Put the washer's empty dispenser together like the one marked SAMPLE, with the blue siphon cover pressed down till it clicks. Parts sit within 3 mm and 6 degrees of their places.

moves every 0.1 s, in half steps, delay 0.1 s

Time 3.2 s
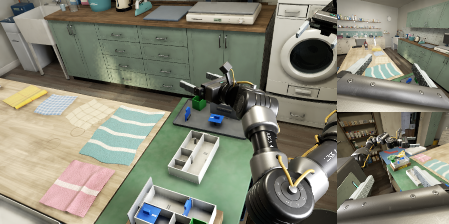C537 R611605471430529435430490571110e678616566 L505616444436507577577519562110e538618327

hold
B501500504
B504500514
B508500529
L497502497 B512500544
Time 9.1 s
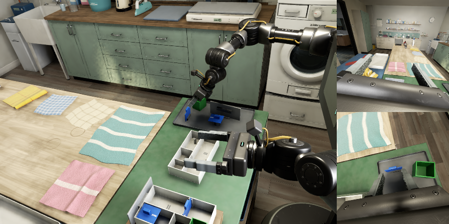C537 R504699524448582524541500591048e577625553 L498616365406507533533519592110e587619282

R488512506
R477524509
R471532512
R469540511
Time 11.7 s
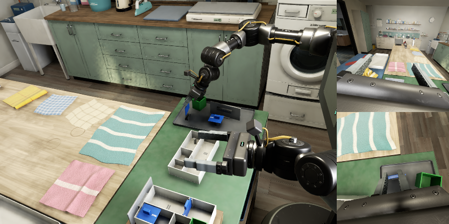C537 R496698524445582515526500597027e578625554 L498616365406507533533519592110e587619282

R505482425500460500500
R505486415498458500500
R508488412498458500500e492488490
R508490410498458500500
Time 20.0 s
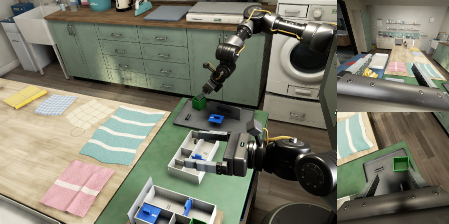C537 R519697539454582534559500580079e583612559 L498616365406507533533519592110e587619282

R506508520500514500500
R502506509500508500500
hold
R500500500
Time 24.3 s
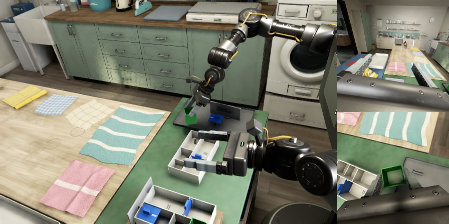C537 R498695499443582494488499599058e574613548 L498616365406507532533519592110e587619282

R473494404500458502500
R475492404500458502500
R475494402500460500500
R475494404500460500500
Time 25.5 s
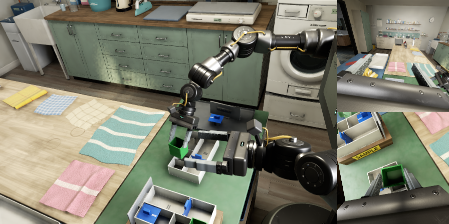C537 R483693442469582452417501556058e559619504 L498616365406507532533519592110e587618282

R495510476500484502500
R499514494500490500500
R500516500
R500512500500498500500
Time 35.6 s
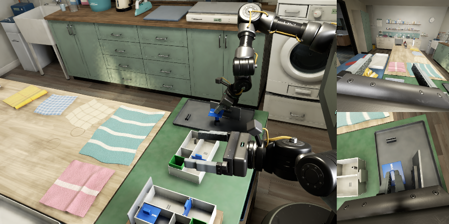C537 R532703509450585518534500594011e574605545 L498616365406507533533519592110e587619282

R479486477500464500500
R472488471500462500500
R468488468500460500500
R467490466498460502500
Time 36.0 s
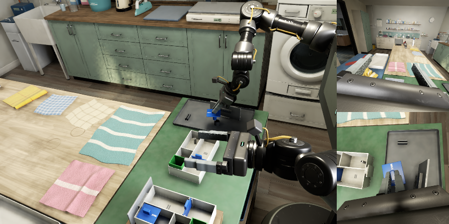C537 R528700504448585506510499599011e577606550 L498616365406507533533519592110e587619282

R467490464498460502500
R467492466500460502500
R467490464500458500500e503504505
R467492464500458500500e502502502
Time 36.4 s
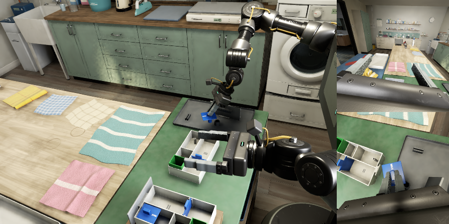C537 R521698497448585491483500598011e579608553 L498616365406507533533519592110e587619282

R467492464500458500500e498500498
R469494464500460502500
R469494466500460502500
R471494467500462500500
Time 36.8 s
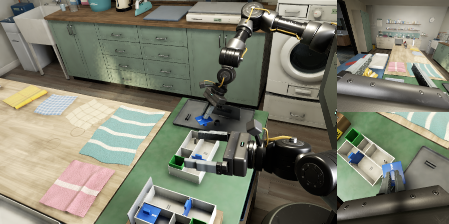C537 R514697490452585477456499590011e578609552 L498616365406507533533519592110e587619282

R471494467498462500500
R473496467500462500500
R473496467500462500500
R474496469500464500500
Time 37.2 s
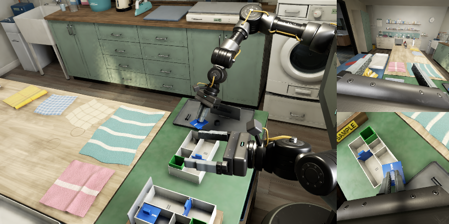C537 R509696484460585465434500575011e575610548 L498616365406507533533519592110e587619282

R476498472500464500500
R479500477500466500500
R484504480500470500500
R491508488500476502500
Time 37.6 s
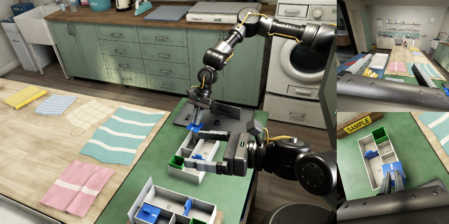C537 R504696478470585457418500557011e571611542 L498616365406507532533519592110e587619282

R497512493500480502500
R500514498500486500500
R502514500
R500512500
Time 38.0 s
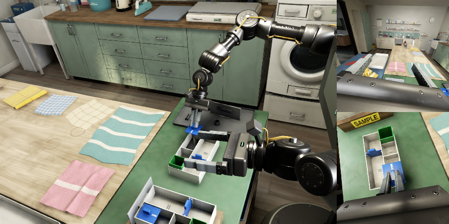C537 R503698477475585453411500546011e570613540 L498616365406507533533519592110e587619282

hold
R500502500
hold
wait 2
R502506502
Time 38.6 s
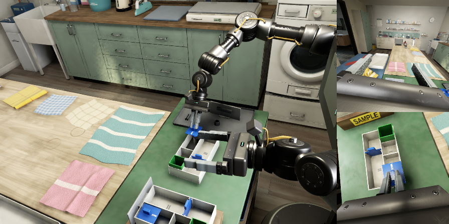C537 R503700477476585453411500546011e570613540 L498616365406507533533519592110e587619282

R502512502
R502516502
R502520502
R502526500
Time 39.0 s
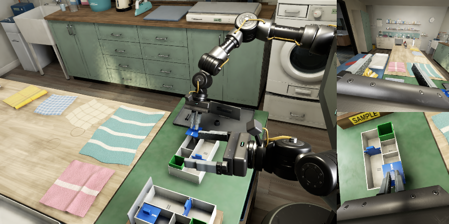C537 R503702477476585453411500546011e569615540 L498616365406507533533519592110e587619282

R500532500
R498534500
R500536500
R500526500
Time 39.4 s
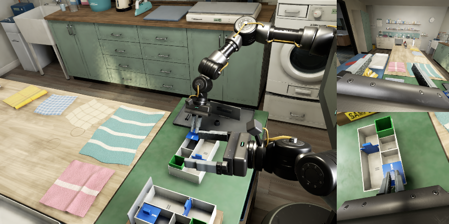C537 R503708477476585453411500546011e569620539 L498616365406507533533519592110e587619282

R502518500
R502514500
R500512500
hold
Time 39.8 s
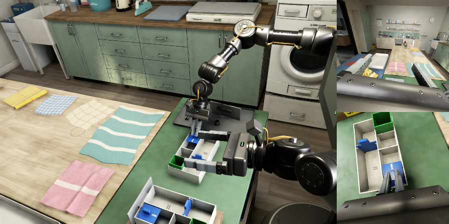C537 R503712477475585453411500546011e568622539 L498616365406507533533519592110e587619282

hold
hold
R498502502
hold
hold
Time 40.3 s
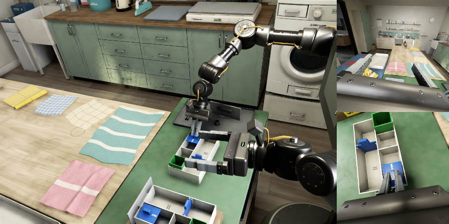C537 R503712477476585453411500546011e568622539 L498616365406507533533519592110e587619282

hold
R500500500
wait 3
R500500500500500500519
hold
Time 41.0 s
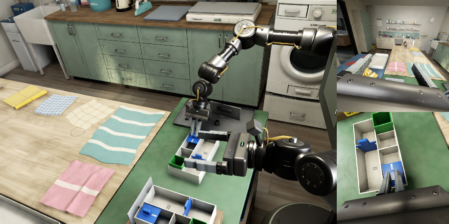C537 R503712477476585453411500546011e568622539 L498616365406507533533519592110e587619282

hold
hold
hold
R502494500
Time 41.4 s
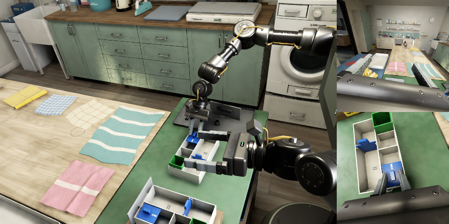C537 R503712477476585453411500546030e568622539 L498616365406507533533519592110e587619282

R502486500
R502478500
R500474500500502500500
R500474500500506498500
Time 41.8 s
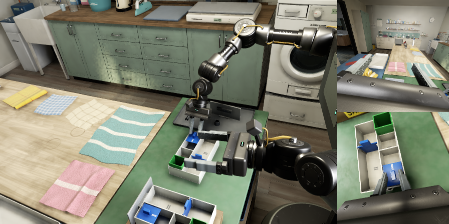C537 R503709477476585453411500546030e569619539 L498616365406507533533519592110e587619282

R500472502501512496500
R506474508501520494500
R514480518501526494500
R524484528502532492500
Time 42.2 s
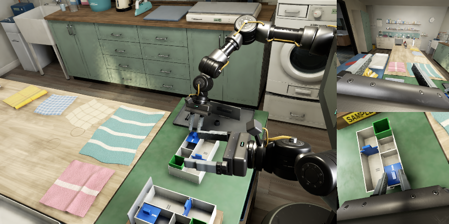C537 R504704478473586456416502554030e570616541 L498616365406507533533519592110e587619282

R531484536502536490500
R536484539503538488500
R536486539503538488500
R536486541502538490500
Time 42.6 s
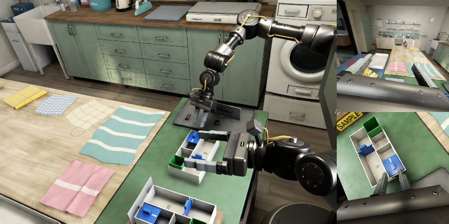C537 R510701485469588465432506573030e575612548 L498616365406507533533519592110e587619282

R538488541502538490500
R541490544503538488500
R540488542503538488500
R539488544505540489500e519472517
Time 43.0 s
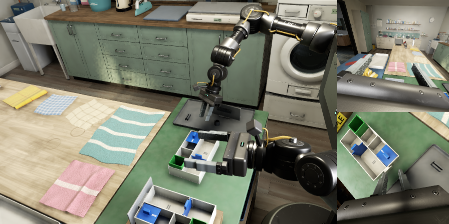C537 R518698493468591475454509589030e579609553 L498616365406507533533519592110e587619282

R540490542505538489500
R542490542505538489500
R544490543503538488500
R542490542502538490500
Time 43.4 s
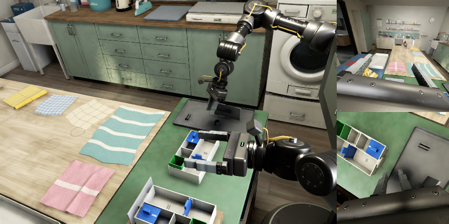C537 R526696502469594485480509598030e583604556 L498616365406507533533519592110e587619282

R542490542502538490500
R540492540503538488500
R538492540503538488500
R538494540505538489500
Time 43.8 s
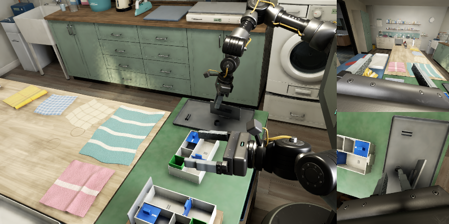C537 R534694510473596494507508599030e586602559 L498616365406507533533519592110e587619282

R539494538504536491500e511480505
R537496537504536491500
R535496535502536490500
R534500532503534488500
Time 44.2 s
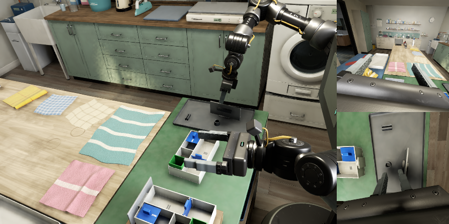C537 R541693517478598503532504595030e588599560 L498616365406507533533519592110e587619282

R529502527502532490500
R522506519502526492500
R514508511501518494500
R505506505
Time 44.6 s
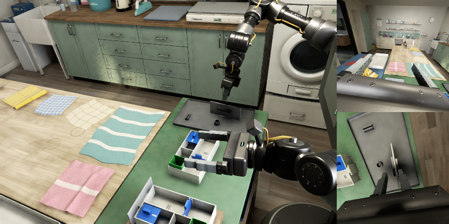C537 R547694522485599508551501586030e589599561 L498616365406507533533519592110e587619282

R502504502500504498500
hold
hold
hold
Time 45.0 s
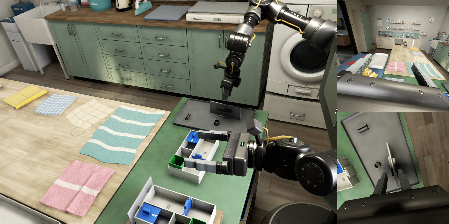C537 R547695523487599508553500585030e588599561 L498616365406507533533519592110e587619282

R500508502
R498518502
R495534505500498500500
R495546505
R494554507500498500500
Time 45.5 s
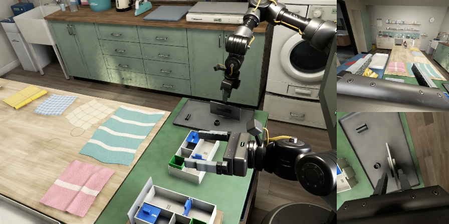C537 R546699523487599508553500585030e587603561 L498616365406507533533519592110e587619282

R495550505
R497540503e491520496
R500528502500498502500e495512497
Re498508500
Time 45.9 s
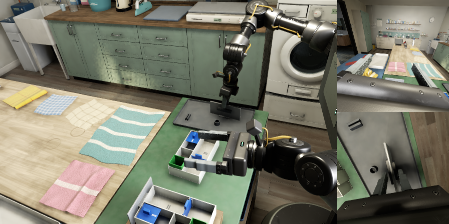C537 R545708524487599508552500585030e585608560 L498616365406507533533519592110e587619282

hold
R500500500
hold
hold
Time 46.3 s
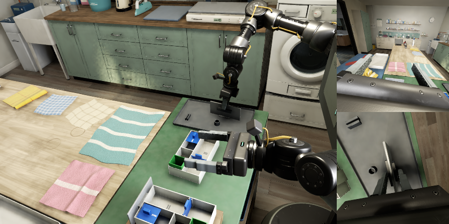C537 R545709524486599508551500586030e585609561 L498616365406507533533519592110e587619282

R500498500500500500470
hold
hold
hold
hold
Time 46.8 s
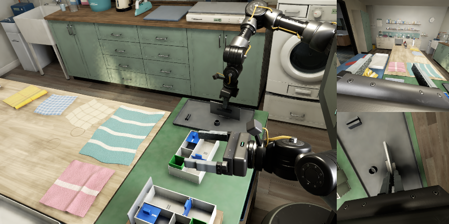C537 R545709524486599508551500586006e585609561 L498616365406507533533519592110e587619282

hold
R500496500
R500486500
R500478500500504500500
R500478500500512500500
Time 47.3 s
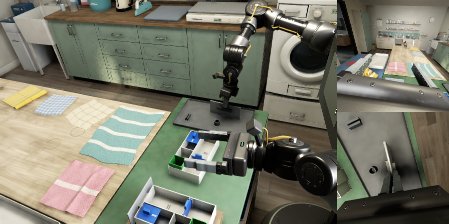C537 R545707524486599508552500585005e586607561 L498616365406507533533519592110e587619282

R502478500500522500500
R502474500500532500500
R500470500500538500500
R498472498500540498500
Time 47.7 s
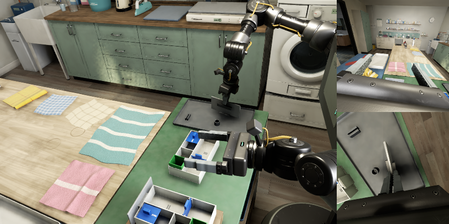C537 R546702524488599510568501574005e586605560 L498616365406507533533519592110e587619282

R495476493500540498500
R492478490502540500500
R491482486502542500500
R488486483500542500500
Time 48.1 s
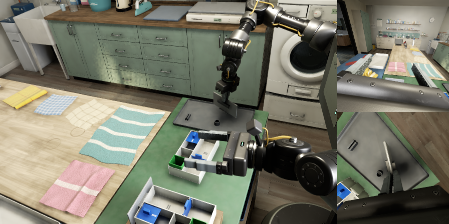C537 R544698522492599514586500552005e583602556 L498616365406507533533519592110e587619282

R486490480500542500500e479484466
R486490480500540500500e480476463
R485490478500540500500e478480460
R485492476500540500500e481490467
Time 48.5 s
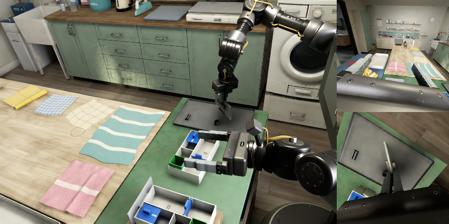C537 R541696518496599516597500525005e579599549 L498616365406507532533519592110e587619282

R483494476500540500500e480498469
R483494476500540500500e480498469
R483494476500542500500e482488463
R483496474500542500500e482488461
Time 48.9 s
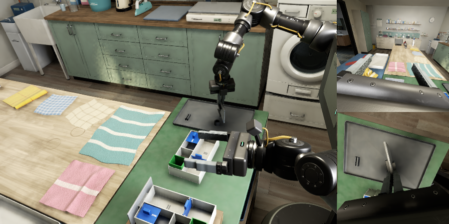C537 R538695514501599516600500497005e574598542 L498616365406507532533519592110e587619282

R483494474500540500500e483496465
R483494474500540500500e484502470
R481496475500540500500
R481496475500542500500e485498466
